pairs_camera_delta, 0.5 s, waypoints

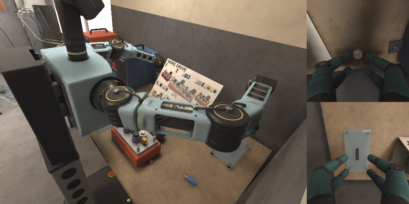R 372 121 687, -6 81 58, -65 -48 60, 40, tips 19 -28 131, 19 28 131, -19 28 131, -19 -28 131. L 70 -134 1239, 17 72 67, -47 -54 70, 28, tips 18 22 131, 19 -22 131, -19 -22 131, -19 22 131. Base. Camera 1456, 6 -81 -58

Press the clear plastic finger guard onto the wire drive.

R: position x=+0 y=+0 z=+0 thumb thumb_x=+0 thumb_y=+0 thumb_z=+0 index index_x=+0 index_y=+0 index_z=+0 middle middle_x=+0 middle_y=+0 middle_z=+0 ring ring_x=+0 ring_y=+0 ring_z=+0 | L: position x=+0 y=+0 z=+0 grip=-17 thumb thumb_x=+0 thumb_y=-8 thumb_z=+0 index index_x=+0 index_y=+10 index_z=+0 middle middle_x=+0 middle_y=+8 middle_z=+0 ring ring_x=+0 ring_y=-10 ring_z=+0 | base forward=+0 left=+0 turn_left=+0.0
